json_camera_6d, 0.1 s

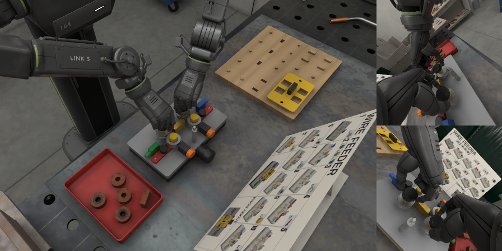R -68 -4 830, -1 58 82, 82 47 -32, 20, tips 12 17 104, 12 61 105, 5 38 53, -8 35 47, -18 35 43. L -11 -55 867, 1 56 83, 48 -73 48, 18, tips 15 -19 104, 13 -63 106, 6 -38 52, -8 -36 47, -18 -35 43. Base. Camera 778, 0 -58 -82
{"right": {"position": [-0.068, -0.004, 0.830], "rotation": [0.572, -0.668, 0.476, 0.820, 0.471, -0.325], "gripper": 0.020, "thumb": [0.012, 0.017, 0.104], "index": [0.012, 0.061, 0.105], "middle": [0.005, 0.038, 0.053], "ring": [-0.008, 0.035, 0.047], "little": [-0.018, 0.035, 0.043]}, "left": {"position": [-0.011, -0.055, 0.867], "rotation": [-0.875, -0.395, 0.281, 0.485, -0.728, 0.485], "gripper": 0.018, "thumb": [0.015, -0.019, 0.104], "index": [0.013, -0.063, 0.106], "middle": [0.006, -0.038, 0.052], "ring": [-0.008, -0.036, 0.047], "little": [-0.018, -0.035, 0.043]}, "base": [0.000, 0.000, 0.000]}

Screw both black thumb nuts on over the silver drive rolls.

{"right": {"position": [-0.069, -0.004, 0.829], "rotation": [0.126, -0.810, 0.573, 0.992, 0.107, -0.067], "gripper": 0.024, "thumb": [0.012, 0.014, 0.104], "index": [0.012, 0.064, 0.105], "middle": [0.005, 0.037, 0.057], "ring": [-0.008, 0.034, 0.050], "little": [-0.018, 0.034, 0.046]}, "left": {"position": [-0.013, -0.056, 0.866], "rotation": [-0.999, -0.037, 0.019, 0.041, -0.823, 0.566], "gripper": 0.023, "thumb": [0.015, -0.017, 0.104], "index": [0.013, -0.065, 0.106], "middle": [0.006, -0.038, 0.053], "ring": [-0.008, -0.036, 0.046], "little": [-0.018, -0.034, 0.043]}, "base": [0.000, 0.000, 0.000]}
